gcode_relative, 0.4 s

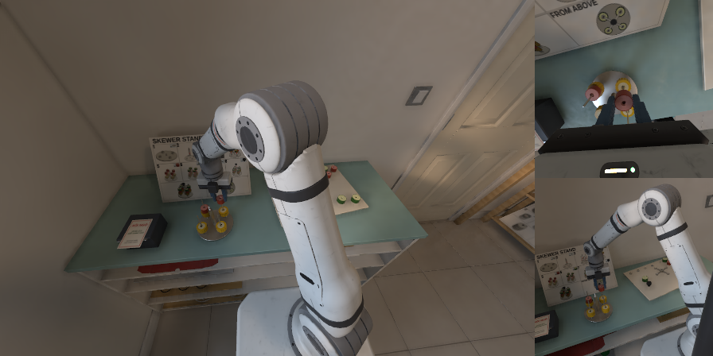R 473 286 133, 0 0 -100, -11 -99 0, 30. Base. Camera 6 143 671, 72 -6 -69, -9 -100 0

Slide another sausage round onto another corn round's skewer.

G91 G1 X0.6 Y0.2 Z-43.1 A0.0 B0.0 C0.0 S0.4
